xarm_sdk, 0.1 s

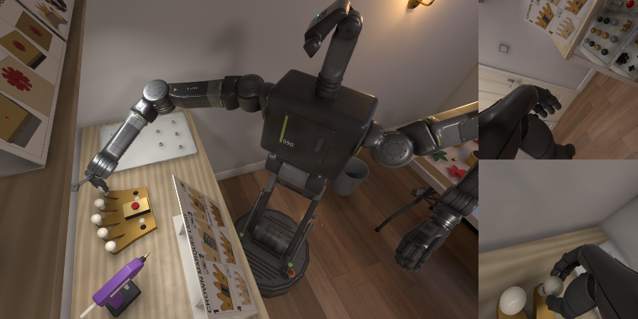R 433 -635 65, 0 0 -100, -5 -100 0, 27, tips 14 23 124, 24 65 125, 6 65 125, -10 43 56, -22 42 51. L 113 434 162, 36 27 -89, -77 63 -11, 60, tips 15 -9 124, 21 -84 125, 4 -84 125, -12 -85 122, -27 -84 111. Base. Camera 632 90 896, -58 -31 -75, -53 85 5
right.set_servo_cartesian([433.0, -635.3, 65.2, -179.7, -0.1, -2.9])
right.set_gripper_position(238)
right.move_thumb(13.7, 22.7, 124.5)
right.move_index(23.6, 64.6, 125.4)
right.move_middle(6.2, 64.7, 125.2)
right.move_ring(-10.4, 42.9, 55.7)
right.move_little(-21.9, 41.8, 50.8)
left.set_servo_cartesian([113.4, 434.2, 162.0, -172.8, 25.7, -126.2])
left.set_gripper_position(532)
left.move_thumb(15.3, -9.3, 124.4)
left.move_index(21.0, -84.5, 125.4)
left.move_middle(4.1, -84.2, 125.1)
left.move_ring(-12.4, -85.1, 121.6)
left.move_little(-26.6, -83.6, 110.7)
base.move(0.0, 0.0, 0.0)

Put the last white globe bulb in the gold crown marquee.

right.set_servo_cartesian([433.8, -634.1, 64.9, -179.9, 0.3, -28.4])
right.set_gripper_position(106)
right.move_thumb(17.2, 42.0, 120.4)
right.move_index(21.7, 52.2, 121.5)
right.move_middle(5.6, 58.0, 123.0)
right.move_ring(-10.6, 43.2, 55.3)
right.move_little(-21.5, 41.8, 50.8)
left.set_servo_cartesian([113.3, 434.0, 162.1, -172.8, 25.6, -126.2])
left.move_thumb(15.4, -9.0, 124.4)
left.move_index(21.0, -84.1, 125.6)
left.move_middle(4.1, -84.0, 124.8)
left.move_ring(-12.4, -85.8, 121.6)
left.move_little(-27.5, -86.8, 109.2)
base.move(0.1, 0.1, 0.0)
